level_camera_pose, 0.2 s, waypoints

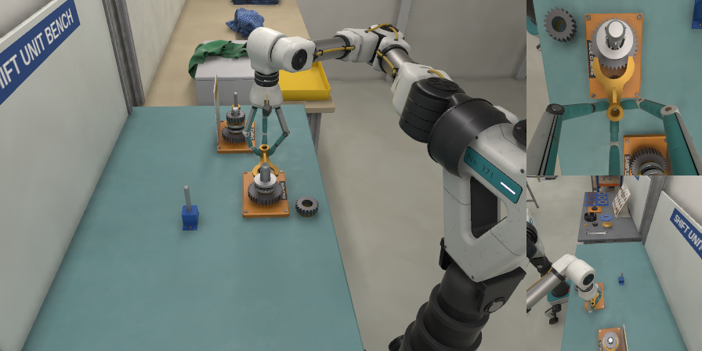R 7 633 925, -1 100 1, -87 -2 48, 21, tips 0 -16 198, 15 9 199, -15 9 199. Base. Camera 723, 0 62 79, 100 0 0
R502658481499600501413498548021t500500500i500500500m500500500 B500500500

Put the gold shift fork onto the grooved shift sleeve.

R502660481498600500413498549007t500513496i473490489m525489490
